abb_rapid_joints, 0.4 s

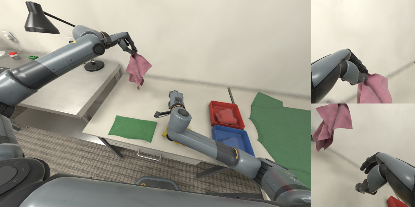R joints 24 37 -60 122 -26 -77 84, 534 -39 963, 51 9 -86, 86 -10 50, 41, tips 16 18 124, 26 76 125, 6 76 125, -13 41 67. L joints 52 75 -40 106 81 -31 33, 689 183 1172, 29 -52 -80, -86 22 -46, 0, tips 16 -37 124, 24 -50 125, 6 -49 124, -14 -43 56. Torso joints 672. Base. Head 6 50. Camera 127 8 1422, 64 7 -77, 10 -99 0
T_ROB_R: MoveAbsJ [23.7,37.2,-59.6,122.3,-25.9,-76.9,84.0], vmax, fine, tool0;
T_ROB_R: g_MoveTo 41.4;
T_ROB_R: Set_thumb [16.4,18.0,124.0];
T_ROB_R: Set_index [26.2,75.9,124.8];
T_ROB_R: Set_middle [5.6,75.7,124.8];
T_ROB_R: Set_ring [-13.1,40.5,66.7];
T_ROB_L: MoveAbsJ [52.4,74.7,-40.3,105.8,80.8,-31.5,32.9], vmax, fine, tool0;
T_ROB_L: g_MoveTo 0.0;
T_ROB_L: Set_thumb [15.6,-36.8,124.0];
T_ROB_L: Set_index [23.8,-50.5,124.9];
T_ROB_L: Set_middle [5.6,-49.0,124.5];
T_ROB_L: Set_ring [-13.6,-42.7,56.1];
Set_torso [671.6];
Set_base [0.0,0.0,0.0];
Set_head [5.9,50.1];

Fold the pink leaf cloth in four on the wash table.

T_ROB_R: g_MoveTo 41.7;
T_ROB_R: Set_thumb [16.5,17.7,124.0];
T_ROB_R: Set_index [25.8,76.0,124.8];
T_ROB_R: Set_middle [5.6,76.4,124.8];
T_ROB_R: Set_ring [-13.1,40.6,66.7];
T_ROB_L: MoveAbsJ [56.6,74.8,-35.6,104.9,94.4,-39.4,26.9], vmax, fine, tool0;
T_ROB_L: g_MoveTo 0.3;
T_ROB_L: Set_thumb [19.6,-63.1,113.3];
T_ROB_L: Set_index [22.8,-36.2,119.1];
T_ROB_L: Set_middle [5.6,-38.5,118.4];
T_ROB_L: Set_ring [-13.4,-42.6,56.4];
